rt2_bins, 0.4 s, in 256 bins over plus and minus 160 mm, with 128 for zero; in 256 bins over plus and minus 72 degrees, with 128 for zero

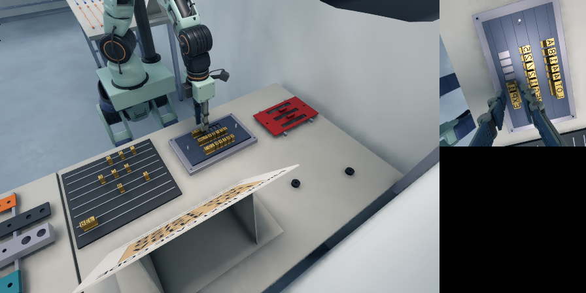R 400 125 72, 1 0 -100, 100 0 1, 28. Base. Camera 920 -140 618, -54 36 -76, 54 84 1

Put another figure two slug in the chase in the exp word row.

0 130 63 131 128 128 128 203 128 128 128
